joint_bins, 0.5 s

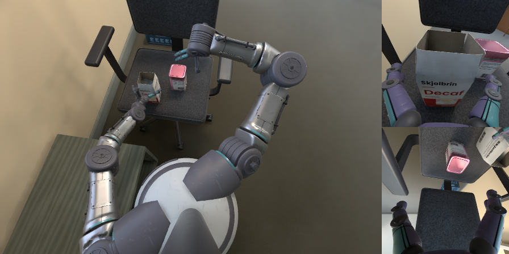R joints 136 65 59 109 -100 -81 -24, 385 -310 351, 51 -23 -83, 42 91 0, 83, tips 0 -60 89, 8 60 91, -8 59 90. L joints 76 -9 64 45 -35 15 47, 496 -137 169, 69 -66 -28, -69 -73 2, 83, tips 0 62 88, 8 -61 89, -8 -61 90. Torso joints 11. Camera 25 -34 814, 29 -22 -93, -60 -80 0

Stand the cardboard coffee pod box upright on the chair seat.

128 128 128 128 128 128 128 255 128 128 128 128 128 128 128 128 128 167 171 101 237 175 183 105 255 128 128 128 128 128 128 128 128 128 128
